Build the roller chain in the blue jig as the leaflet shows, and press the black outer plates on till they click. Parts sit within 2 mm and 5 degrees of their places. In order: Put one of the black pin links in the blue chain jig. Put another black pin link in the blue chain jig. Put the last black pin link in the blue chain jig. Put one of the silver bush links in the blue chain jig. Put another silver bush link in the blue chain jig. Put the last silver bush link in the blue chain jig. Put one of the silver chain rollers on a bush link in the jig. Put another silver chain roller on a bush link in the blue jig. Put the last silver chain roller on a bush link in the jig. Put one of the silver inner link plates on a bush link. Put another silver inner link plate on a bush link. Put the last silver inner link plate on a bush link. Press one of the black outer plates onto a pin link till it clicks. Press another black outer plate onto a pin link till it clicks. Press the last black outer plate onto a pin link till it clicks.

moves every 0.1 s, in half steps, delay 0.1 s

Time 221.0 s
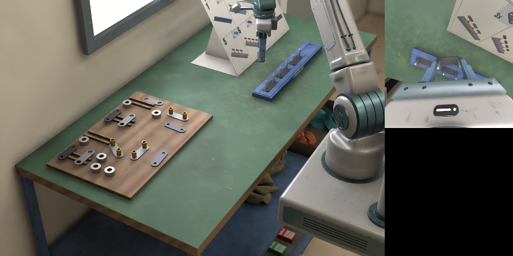C536 R556744699499600499507501600058e580647624

R580498570500524500500
R580500570500524500500
R582500571501524499500
R580500573501524499500
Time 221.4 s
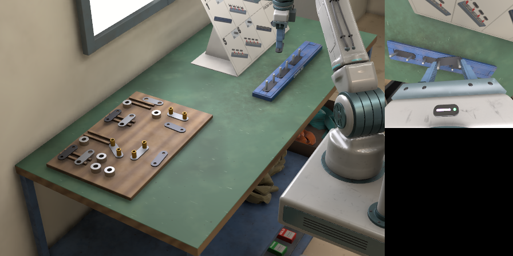C536 R576744716499600499527501596058e588658635

R579504571501522501500
R578510570501522501500
R571516563501524499500
R558524555501524499500
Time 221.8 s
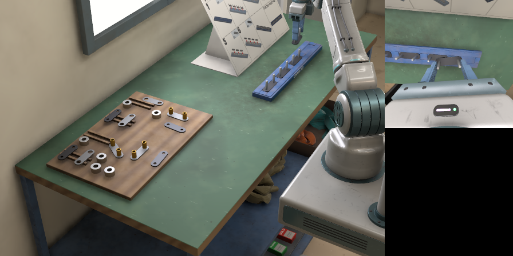C536 R593745731499600500544501590058e596675645

R537530536500518500500
R522532520500510500500
R508530509
R501528501501502499500
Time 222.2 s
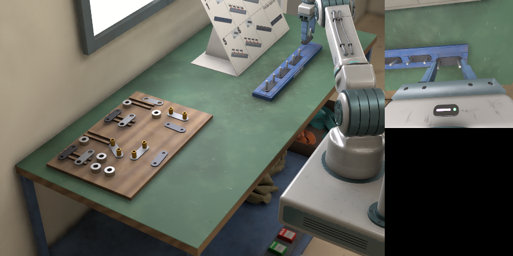C536 R600751738499600499554501584058e599686650

R500520500
R499510499
R500504500
hold
